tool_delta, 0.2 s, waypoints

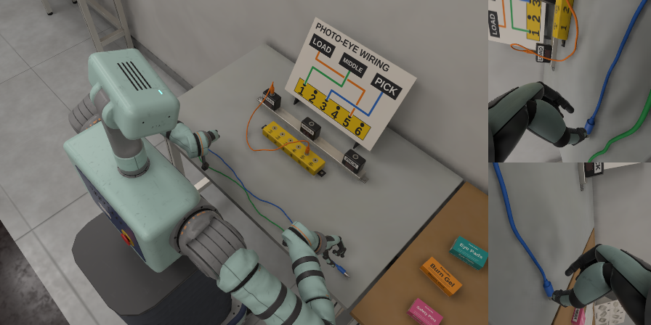R 281 1167 442, 40 81 -43, 73 0 68, 17, tips 13 18 105, 13 61 106, 5 36 62. L -137 1168 886, -38 83 41, -73 0 -68, 18, tips 13 -18 104, 13 -61 105, 5 -36 62. Base. Camera 1212, 0 83 56, 100 0 0

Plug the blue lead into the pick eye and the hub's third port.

R497499516t500500500i500499500m500500500 L495500516500500500501t500500500i500500500m500499500 B500500500
